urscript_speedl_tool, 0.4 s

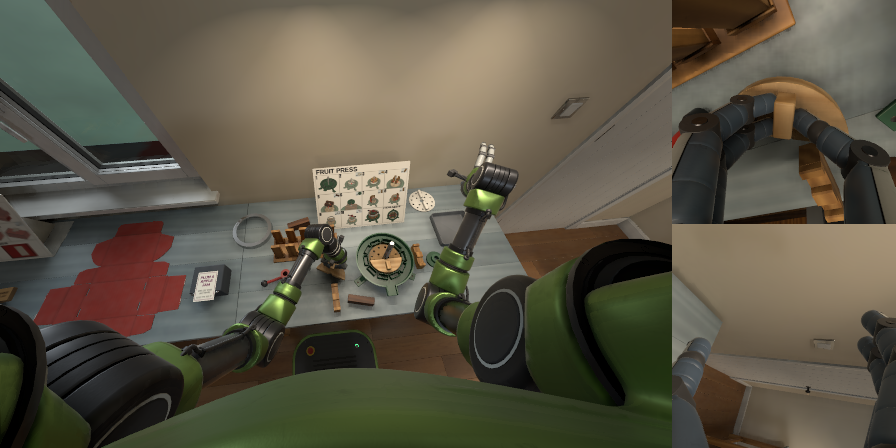R 463 545 549, 40 28 87, 13 -96 25, 125, tips 0 -72 145, 12 70 147, -12 70 147. L -12 893 334, -8 100 3, 91 9 -40, 10, tips 0 14 144, 12 -13 146, -12 -13 146. Base. Head -6 59. Camera 950, 0 86 51, 100 0 0

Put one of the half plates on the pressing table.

speedl(in_tool([0.010, -0.001, -0.002, 0.00, 0.09, -0.16]), a=5) # right
rq_move(3) # right
set_thumb([0.000, 0.000, 0.000]) # right
set_index([0.000, 0.000, 0.000]) # right
set_middle([0.000, 0.000, 0.000]) # right
speedl(in_tool([-0.001, 0.001, 0.016, 0.00, 0.00, 0.00]), a=5) # left
rq_move(255) # left
set_thumb([0.000, 0.000, 0.000]) # left
set_index([0.000, 0.000, 0.000]) # left
set_middle([0.000, 0.000, 0.000]) # left
set_base([0.000, 0.000, 0.000])
set_head([0.00, 0.00])
